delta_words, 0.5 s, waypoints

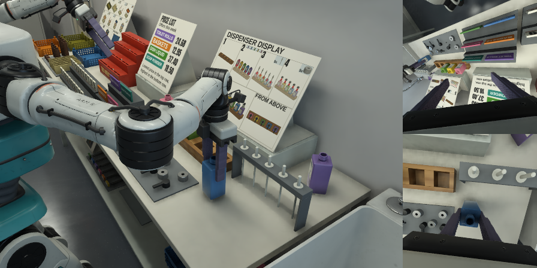R 32 538 709, 0 100 0, 51 0 -86, 50. L -356 355 1237, 59 77 -22, -32 48 81, 128. Base. Camera 1445, 0 51 86, 100 0 0

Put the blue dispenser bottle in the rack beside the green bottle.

R left 5 up 60 away 10 ccw 7 close 9 L right 0 B500500500
